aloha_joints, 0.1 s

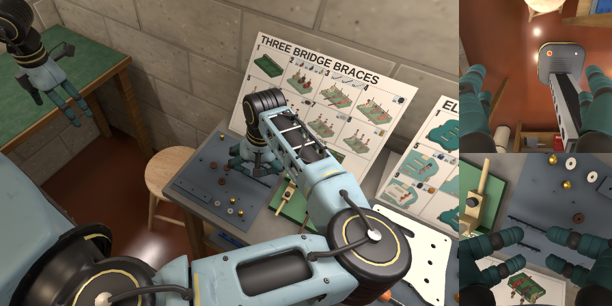R joints 86 51 -95 104 85 -83 -62, 470 -208 940, 1 -1 -100, -43 90 -1, 21, tips 19 -19 109, 19 18 109, -19 19 109, -19 -19 109. L joints -7 127 13 140 -62 66 -39, 318 250 1047, 0 0 -100, 0 -100 0, 112, tips 19 66 131, 19 -66 131, -19 -66 131, -19 66 131. Torso joints 729. Base. Camera 93 -344 1553, 51 29 -81, 52 -86 2
[-0.117, 2.208, 0.230, 2.447, -1.078, 1.147, -0.688, 1.00, 0.019, 0.066, 0.131, 0.019, -0.066, 0.131, -0.019, -0.066, 0.131, -0.019, 0.066, 0.131, 1.503, 0.889, -1.657, 1.812, 1.486, -1.447, -1.090, 0.19, 0.019, -0.019, 0.109, 0.019, 0.018, 0.109, -0.019, 0.019, 0.109, -0.019, -0.019, 0.109, 0.729, 0.000, 0.000, 0.000]

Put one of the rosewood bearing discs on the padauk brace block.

[-0.118, 2.208, 0.228, 2.448, -1.081, 1.145, -0.688, 1.00, 0.019, 0.066, 0.131, 0.019, -0.066, 0.131, -0.019, -0.066, 0.131, -0.019, 0.066, 0.131, 1.436, 0.785, -1.682, 1.897, 1.411, -1.407, -0.453, 0.19, 0.019, -0.019, 0.109, 0.019, 0.019, 0.109, -0.019, 0.019, 0.109, -0.019, -0.018, 0.109, 0.729, 0.000, 0.000, 0.000]
